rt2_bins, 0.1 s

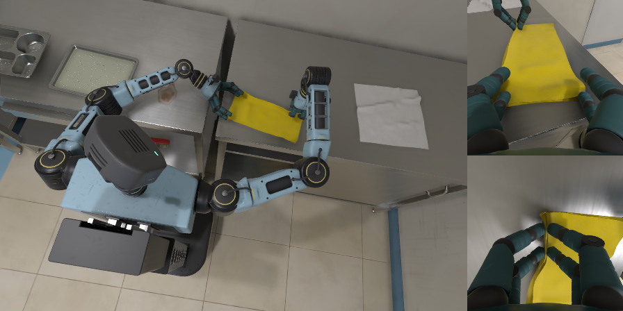R 487 -463 924, -1 0 -100, -100 2 1, 0, tips 19 -6 130, 19 10 130, -19 9 131, -19 -7 131. L 468 -214 928, -25 -89 -37, -96 28 -2, 88, tips 19 52 131, 19 -52 131, -19 -57 131, -19 56 131. Camera -83 -220 1822, 36 -3 -93, 16 -98 9

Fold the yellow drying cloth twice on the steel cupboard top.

0 128 128 128 128 128 128 255 128 128 128 128 128 128 128 128 128 128 128 128 129 128 128 128 128 128 53 128 128 128 128 128 128 128 129 128 128 128 128
